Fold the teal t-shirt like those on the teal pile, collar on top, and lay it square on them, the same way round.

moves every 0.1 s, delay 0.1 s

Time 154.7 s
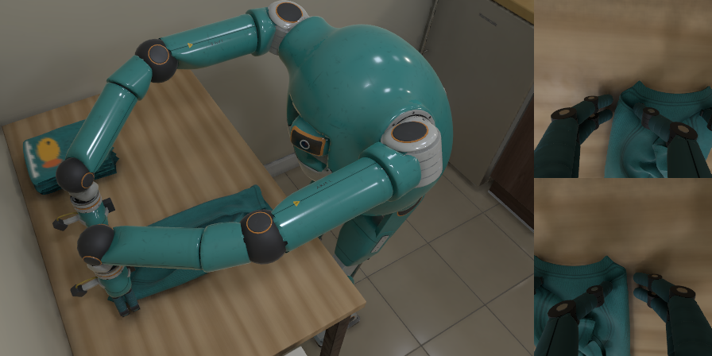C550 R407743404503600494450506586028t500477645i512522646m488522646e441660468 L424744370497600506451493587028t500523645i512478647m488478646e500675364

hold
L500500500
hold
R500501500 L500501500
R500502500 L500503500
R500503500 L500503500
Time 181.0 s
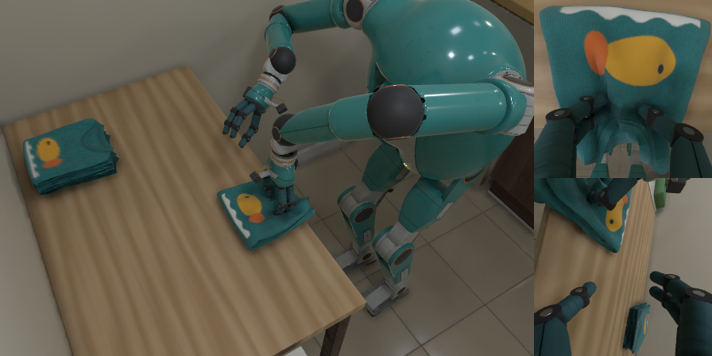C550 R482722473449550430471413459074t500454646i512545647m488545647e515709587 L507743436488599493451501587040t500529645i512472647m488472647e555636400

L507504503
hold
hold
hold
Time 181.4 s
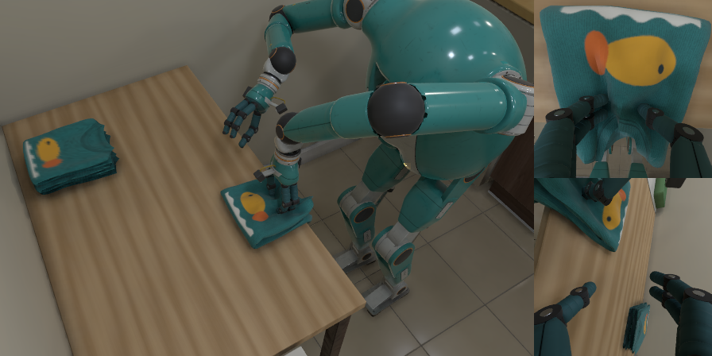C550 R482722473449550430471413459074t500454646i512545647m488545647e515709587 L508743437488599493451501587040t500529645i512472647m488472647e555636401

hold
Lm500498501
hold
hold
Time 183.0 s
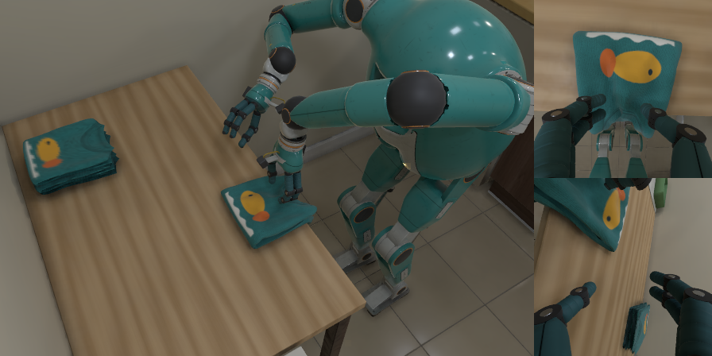C550 R482722473449550430471413459074t500454646i512545647m488545647e515709587 L509728435482598493452497587047t500533646i512469647m488468647e561627398

L512470475501502513500t500503500m500496500e537473479
L513471471501501512500t500507500i500493500m500493500e541482471
L512472471500501511500t500504500i500496500m500496500e542494465
L512481474500501508500t500507500i500493500m500493500
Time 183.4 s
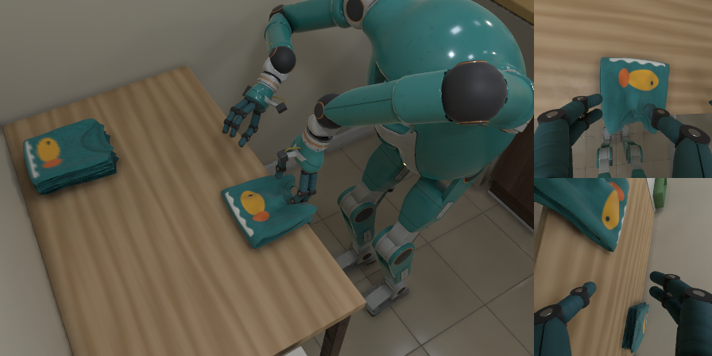C550 R482722472449550430471413459074t500454646i512545647m488545647e515709587 L514715424463593494455487589059t500538645i512463647m488463647e577616388

L509483478500501506500
L505490488
L502497496500500501500
hold
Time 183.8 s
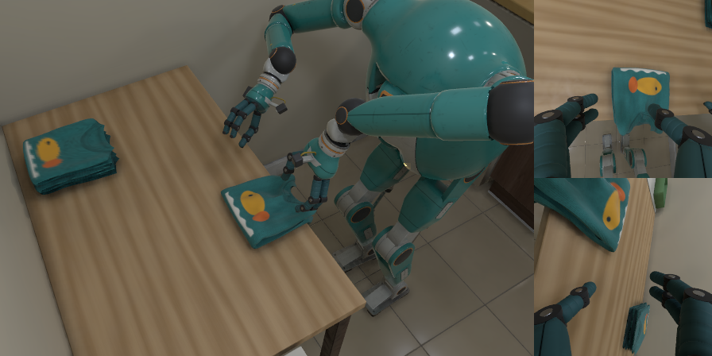C550 R482722472449550430471413459074t500454646i512545647m488545647e515709587 L517709417456590495458484589069t500544646i512458647m488457647e590616378

hold
B499500500
B490500500
B476500500
B462500500
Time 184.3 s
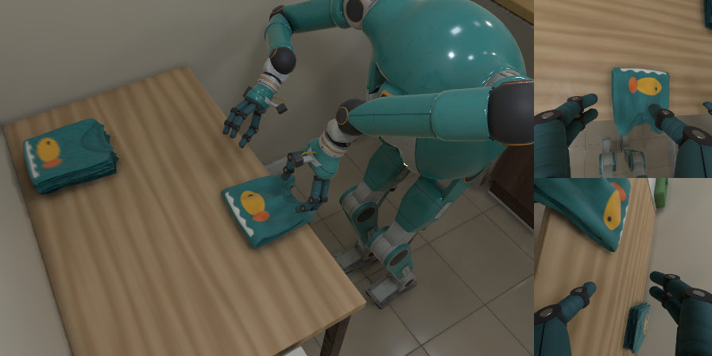C550 R483722473449550430471413459074t500454646i512545647m488545647e516709587 L518709417456590495457484589069t500544646i512457647m488457647e592616378

B453500500
B454500500
B463500500
B479500500
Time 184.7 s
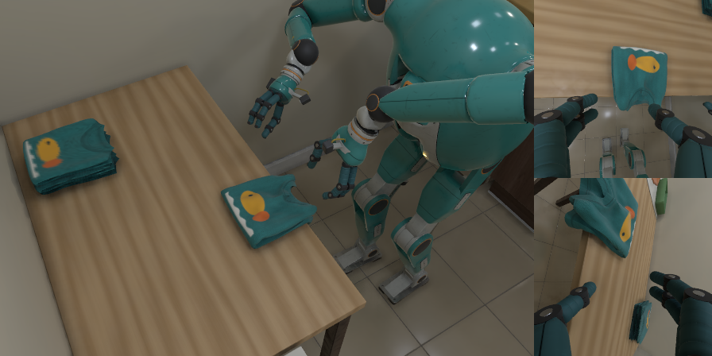C550 R500722482449550430471413460074t500454646i512545647m488545647e532709596 L535708427455589495457484589069t500544646i512457647m488457647e607616387

hold
hold
hold
hold
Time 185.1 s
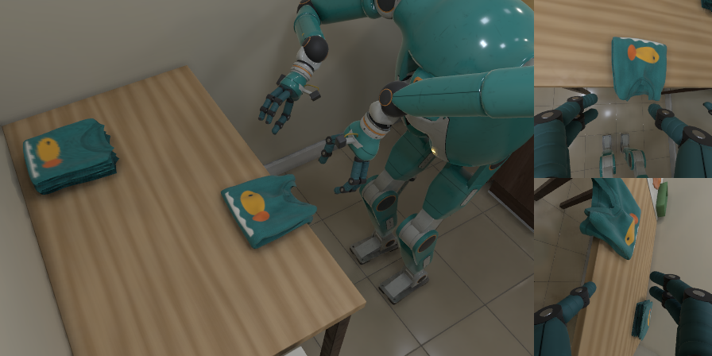C550 R504722485449550430471413459074t500454646i512545647m488545647e537709599 L539709429456589495457484589069t500544646i512457647m488457647e612616390

hold
hold
hold
hold
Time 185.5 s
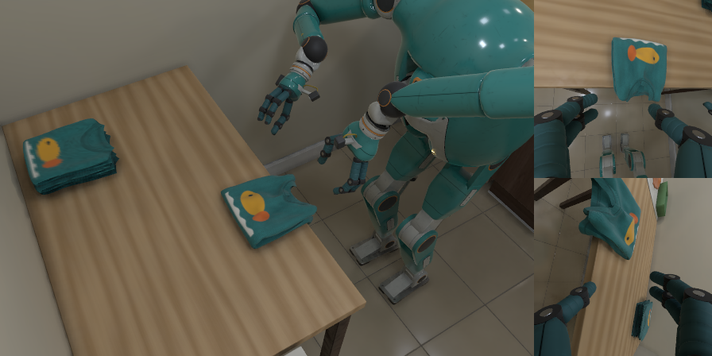C550 R504722485449550430471413459074t500454646i512545647m488545647e537709599 L539709429456589495457484589069t500544646i512457647m488457647e612616390

L501501502501500500500
L501504505504499499500
L502510510508497499500
L503515515512496498500
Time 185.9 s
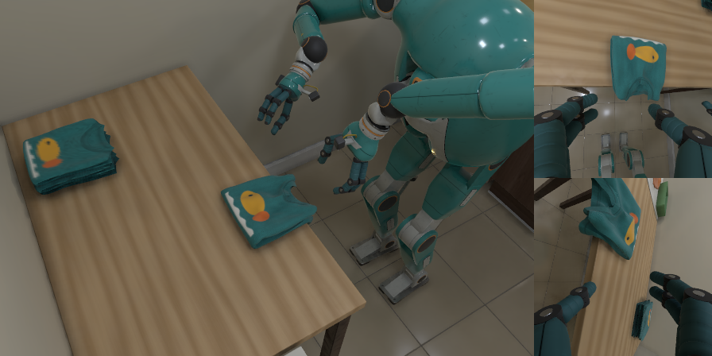C550 R504722485449550430471413459074t500454646i512545647m488545647e537709599 L539709430456590497457482588069t500544646i512457647m488457647e612617390

L504518521515494497500
L505520526520492496500e491515495
L507522531524491494500e491518493
L508522534527489493500e491524491
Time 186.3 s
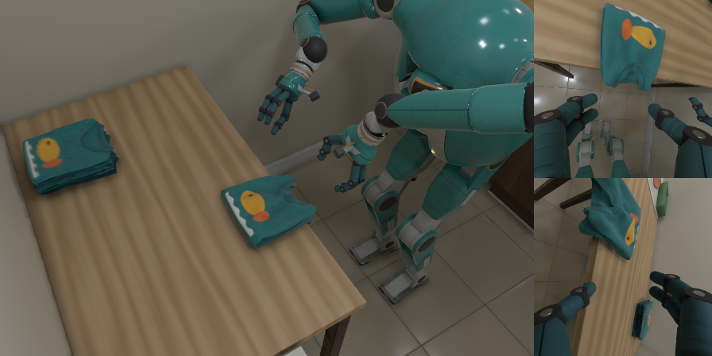C550 R504722485449550430471413459074t500454646i512545647m488545647e537709599 L541717439460590514448465578069t500544646i512457647m488457647e609622387

L509521538530486491500e491530489
L509517540533484489500e492533489
L509513541535482488500e494535489
L508510540537480486500e495539488
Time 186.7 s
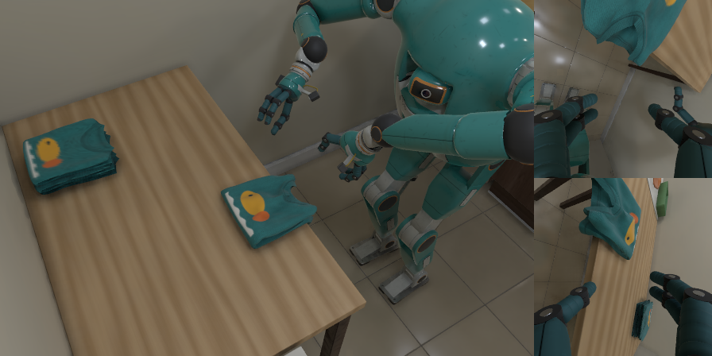C550 R504722485449550430471413459074t500454646i512545647m488545647e537709599 L545725456465582545429446544070t500544646i512457647m488457647e605634383

L506504537540478484500e498541489
L503501532541477482500e500544489
L500497526542475481500e503546490
L498496518542475480500e506548492
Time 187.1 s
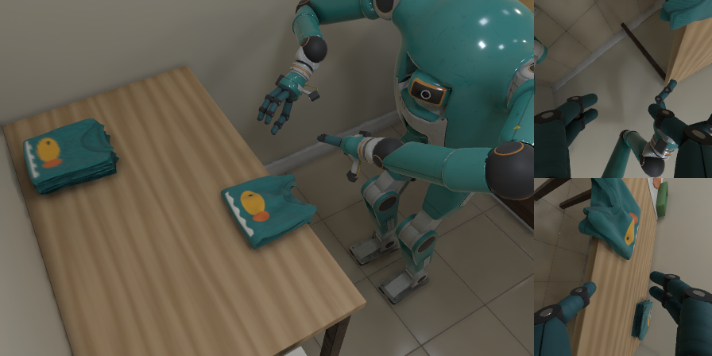C550 R504722485449550430471413459074t500454646i512545647m488545647e537709599 L547727473462555574411456487070t500544646i512457647m488457647e603651378

L494493510543474480500e510547493
L492496501543474479500e512549495
L491498491543474479500e515547496
L492501482541474481500e518545497
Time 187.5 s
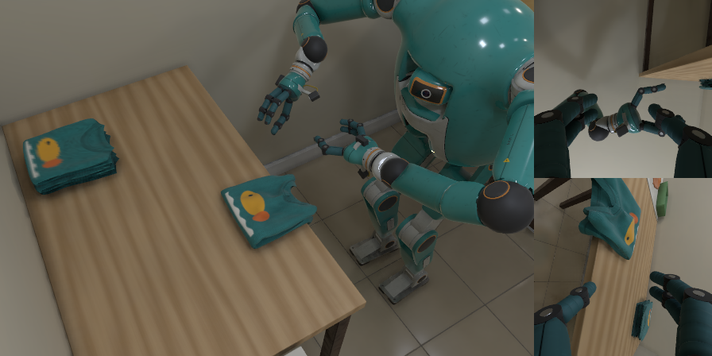C550 R504722485449550430471413459074t500454646i512545647m488545647e537709599 L544724477443519580420510441070t500544646i512457647m488457647e607672375

L493505474540474483500e521543499
L496510469538474484500e522540501
L499514466536475486500e523537503
L503519464534476488500e524535504
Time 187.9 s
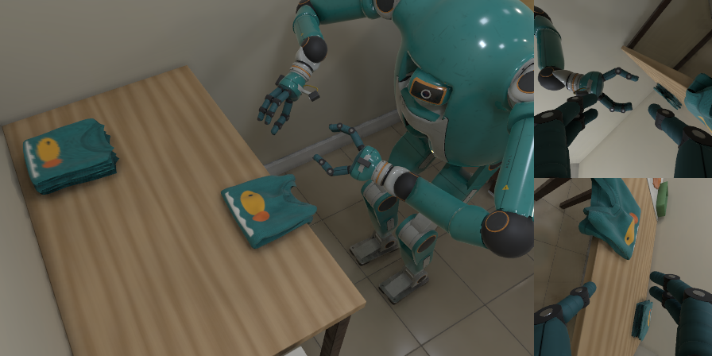C550 R504722485449550430471413459074t500454646i512545647m488545647e537709599 L541726466417496556456566439070t500544646i512457647m488457647e615690375

L507520463531476490500e524531505
L511521464528477492500e523527505
L514521467524479493500e521523505
L515520470520482494500e520520505
